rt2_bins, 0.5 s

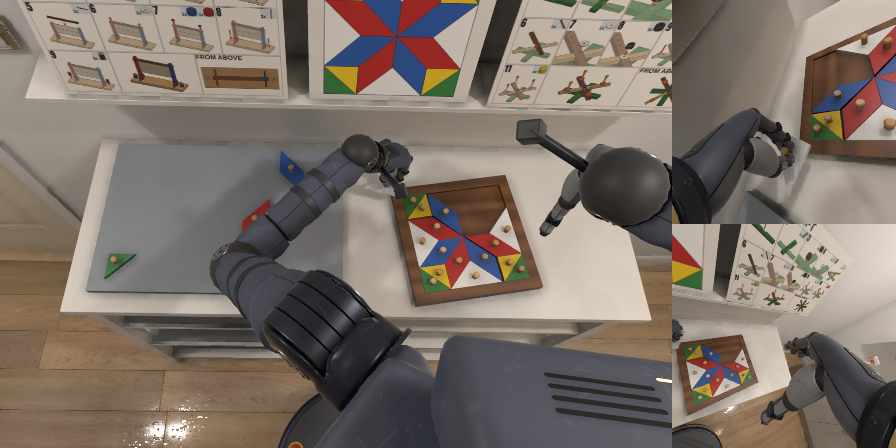R 432 86 465, 0 0 -100, 100 0 0, 96, tips 15 -12 123, 21 106 124, 4 106 125, -13 107 122, -28 104 102. L 502 386 77, -1 0 -100, -99 17 1, 6, tips 15 -35 124, 24 -54 125, 6 -59 125, -10 -40 63, -22 -39 57. Base. Camera -24 141 1057, 33 25 -91, 65 -76 3

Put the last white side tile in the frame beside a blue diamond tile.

0 128 128 128 128 128 128 0 128 128 128 128 128 128 128 128 128 128 128 128 128 128 128 178 50 127 128 128 78 255 128 128 128 128 128 128 128 128 128 128 128 128 128 128 128 128 128 128
